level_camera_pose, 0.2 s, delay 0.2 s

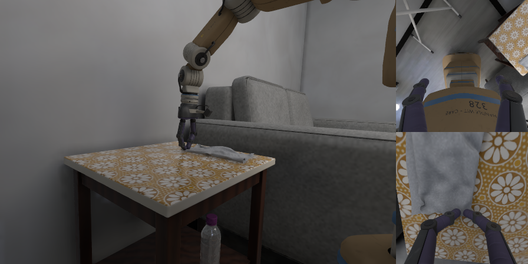R -36 133 732, -4 100 3, -54 0 -84, 4, tips 0 -10 146, 0 10 146. L 92 -268 116, 0 100 0, -9 0 100, 126, tips 0 75 146, 0 -74 147. Camera 650, 0 11 99, 100 -3 0
R491533433496600503446500416004t500500500i500500500 L523433279500600500491500600126t500500500i500500500

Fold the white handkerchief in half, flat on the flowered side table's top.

R491534433496600503446500416004t500500499
